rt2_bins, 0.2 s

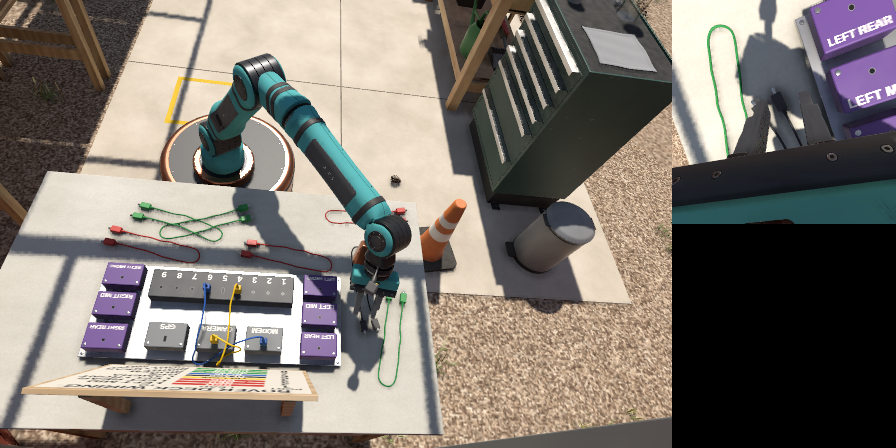R 781 616 930, 49 0 -87, 1 -100 1, 33. Camera 1151 457 1889, -53 4 -85, -15 98 14

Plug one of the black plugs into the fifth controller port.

0 127 131 119 128 125 135 186
